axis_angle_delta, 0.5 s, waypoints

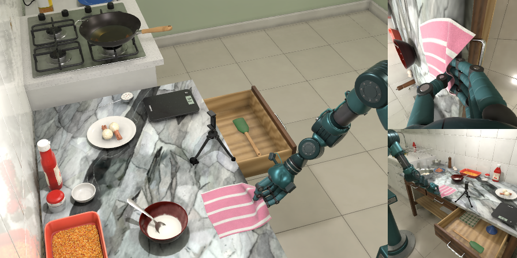R 439 -400 830, 70 0 -71, -71 0 -70, 0, tips 0 -9 145, 35 -3 145, 12 3 148, -12 4 147, -35 -3 145. Camera 942 623 2106, -20 -73 -65, -96 29 -3

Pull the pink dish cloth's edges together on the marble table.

position: 3.4 0.0 0.7; rotation: 0.01 1.00 -0.01 21.3; thumb: 0.0 0.8 -0.3; index: 0.0 0.0 0.0; middle: 0.0 -0.6 -0.3; ring: 0.0 -0.6 -0.3; little: 0.0 0.0 0.1
